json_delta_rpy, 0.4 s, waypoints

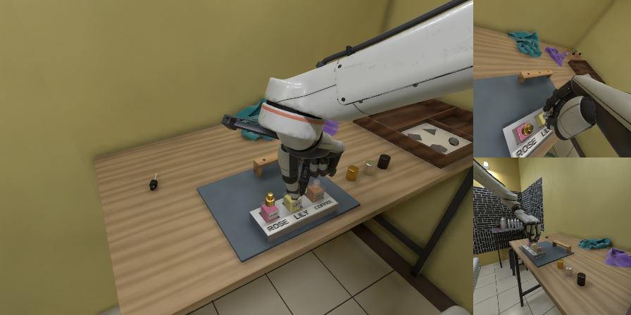R 488 40 91, 0 0 -100, 59 -81 0, 1, tips 17 52 175, 37 81 179, 9 69 175, -14 61 79, -31 60 72. Camera 112 348 513, 75 -33 -58, -42 -91 -3

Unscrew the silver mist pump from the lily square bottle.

{"arm": {"position": {"x": -0.6, "y": 0.2, "z": -0.1}, "rotation": {"roll": 0.0, "pitch": -0.4, "yaw": 15.4}, "grip": 0.00, "thumb": {"thumb_x": 10.2, "thumb_y": 26.0, "thumb_z": -8.7}, "index": {"index_x": -7.9, "index_y": -23.9, "index_z": -10.0}, "middle": {"middle_x": -1.0, "middle_y": -7.9, "middle_z": -5.1}, "ring": {"ring_x": -0.6, "ring_y": -0.4, "ring_z": 0.2}, "little": {"little_x": 0.7, "little_y": -0.2, "little_z": 0.3}}}
